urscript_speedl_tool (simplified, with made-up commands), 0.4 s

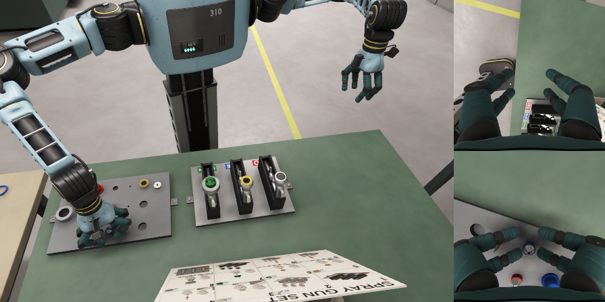R -314 709 283, 10 98 -18, -87 0 -49, 22, tips 19 -19 108, 19 19 108, -19 19 108, -19 -18 107. L 406 499 664, 2 100 -9, 31 -9 -95, 49, tips 19 33 131, 19 -33 131, -19 -33 131, -19 33 131. Base. Camera 715, 1 77 64, 100 -1 0

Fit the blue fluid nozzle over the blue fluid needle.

right: speedl(in_tool([-0.001, -0.001, 0.003, 0.00, 0.00, 0.00]), a=5)
right: rq_move(204)
right: set_thumb([0.000, 0.000, 0.000])
right: set_index([0.000, 0.000, -0.002])
right: set_middle([0.000, 0.000, -0.002])
right: set_ring([0.000, 0.000, -0.002])
left: speedl(in_tool([0.000, 0.000, 0.000, 0.00, 0.00, 0.00]), a=5)
left: rq_move(142)
left: set_thumb([0.000, 0.000, 0.000])
left: set_index([0.000, 0.000, 0.000])
left: set_middle([0.000, 0.000, 0.000])
left: set_ring([0.000, 0.000, 0.000])
set_base([0.000, 0.000, 0.000])
